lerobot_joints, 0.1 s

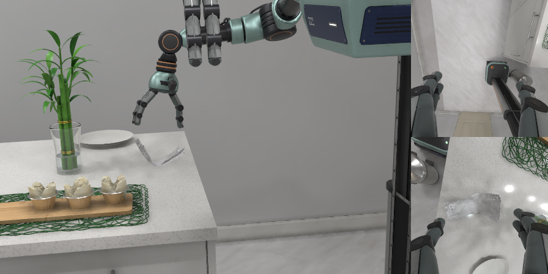R joints -6 66 90 71 -72 -21, 447 -539 1045, 20 8 -98, 92 33 22, 123, tips 0 -71 146, 12 69 147, -12 69 147. L joints -6 142 117 -43 63 -71, 411 361 1343, 0 0 -100, 0 -100 0, 126, tips 0 75 145, 12 -74 147, -12 -74 147. Torso joints 906. Camera 485 1097 1415, -10 -96 -25, -99 12 -4
{"right_j1.pos": -6.1, "right_j2.pos": 65.7, "right_j3.pos": 89.8, "right_j4.pos": 70.6, "right_j5.pos": -72.2, "right_j6.pos": -21.0, "right_grip.pos": 97, "right_thumb_x.pos": 0.0, "right_thumb_y.pos": -71.4, "right_thumb_z.pos": 145.5, "right_index_x.pos": 11.5, "right_index_y.pos": 68.6, "right_index_z.pos": 147.0, "right_middle_x.pos": -11.5, "right_middle_y.pos": 68.7, "right_middle_z.pos": 146.9, "left_j1.pos": -6.2, "left_j2.pos": 142.1, "left_j3.pos": 117.5, "left_j4.pos": -43.4, "left_j5.pos": 62.8, "left_j6.pos": -71.4, "left_grip.pos": 100, "left_thumb_x.pos": 0.0, "left_thumb_y.pos": 75.1, "left_thumb_z.pos": 145.4, "left_index_x.pos": 11.5, "left_index_y.pos": -74.1, "left_index_z.pos": 146.5, "left_middle_x.pos": -11.5, "left_middle_y.pos": -74.1, "left_middle_z.pos": 146.5, "t1.pos": 905.8}

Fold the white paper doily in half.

{"right_j1.pos": -6.2, "right_j2.pos": 65.8, "right_j3.pos": 89.7, "right_j4.pos": 71.0, "right_j5.pos": -72.0, "right_j6.pos": -21.1, "right_grip.pos": 100, "right_thumb_x.pos": 0.0, "right_thumb_y.pos": -74.5, "right_thumb_z.pos": 145.9, "right_index_x.pos": 11.5, "right_index_y.pos": 74.1, "right_index_z.pos": 146.8, "right_middle_x.pos": -11.5, "right_middle_y.pos": 74.2, "right_middle_z.pos": 146.7, "left_j1.pos": -6.2, "left_j2.pos": 142.1, "left_j3.pos": 117.5, "left_j4.pos": -43.4, "left_j5.pos": 62.8, "left_j6.pos": -71.4, "left_grip.pos": 100, "left_thumb_x.pos": 0.0, "left_thumb_y.pos": 75.2, "left_thumb_z.pos": 145.4, "left_index_x.pos": 11.5, "left_index_y.pos": -74.1, "left_index_z.pos": 146.5, "left_middle_x.pos": -11.5, "left_middle_y.pos": -74.1, "left_middle_z.pos": 146.5, "t1.pos": 905.8}
